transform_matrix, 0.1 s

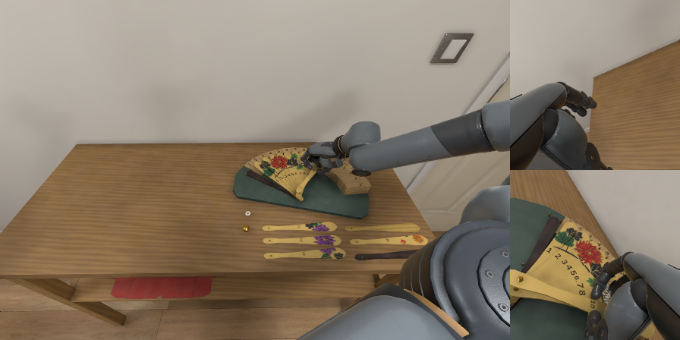R 515 -441 65, 0 0 -100, 97 23 0, 6, tips 17 30 107, 25 60 108, 6 44 68, -13 41 60. L 516 319 345, 0 0 -100, -100 0 0, 96, tips 17 13 122, 29 -106 123, 6 -107 125, -18 -107 121. Base. Head -25 46. Camera 123 -34 612, 63 -29 -72, -42 -91 0
right matrix: -0.225 0.974 0.000 0.515 0.974 0.225 -0.001 -0.441 -0.001 0.000 -1.000 0.065; gripper: 0.006; thumb: 0.017 0.030 0.107; index: 0.025 0.060 0.108; middle: 0.006 0.044 0.068; ring: -0.013 0.041 0.060
left matrix: -0.002 -1.000 -0.001 0.516 -1.000 0.002 -0.002 0.319 0.002 0.001 -1.000 0.345; gripper: 0.096; thumb: 0.017 0.013 0.122; index: 0.029 -0.106 0.123; middle: 0.006 -0.107 0.125; ring: -0.018 -0.107 0.121
base: 0.000 0.000 0.000
head: -0.438 0.802

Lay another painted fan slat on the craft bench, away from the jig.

right matrix: -0.226 0.974 -0.001 0.515 0.974 0.226 -0.001 -0.441 0.000 -0.002 -1.000 0.071; gripper: 0.004; thumb: 0.017 0.031 0.106; index: 0.025 0.058 0.107
